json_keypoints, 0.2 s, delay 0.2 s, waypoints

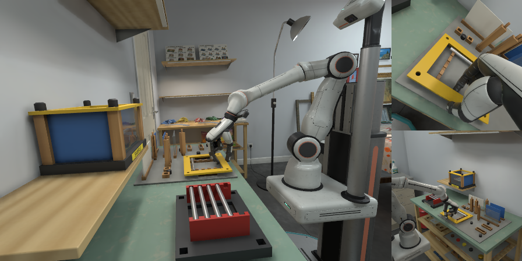R 421 -60 36, -15 0 -99, 99 -1 -15, 13, tips 22 42 177, 22 89 178, 10 63 90, -14 60 80, -31 59 72. Base. Camera 599 813 342, -7 -98 -18, -100 8 -5
{"arm": {"points": [439.5, -60.5, 154.6, 405.0, -60.4, 38.5, 437.1, -60.6, 33.5], "thumb": [21.5, 42.5, 176.6], "index": [22.0, 89.5, 177.8], "middle": [9.7, 63.2, 89.8], "ring": [-14.2, 59.8, 80.1], "little": [-30.9, 59.4, 72.5]}, "base": [0.0, 0.0, 0.000]}

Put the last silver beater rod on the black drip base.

{"arm": {"points": [446.7, -61.3, 158.1, 417.5, -60.9, 41.2, 437.3, -61.1, 38.0], "thumb": [22.5, 58.7, 171.9], "index": [24.6, 72.0, 172.2], "middle": [9.6, 62.8, 90.3], "ring": [-14.3, 59.9, 80.1], "little": [-30.2, 58.9, 72.7]}, "base": [0.1, 0.4, 0.000]}
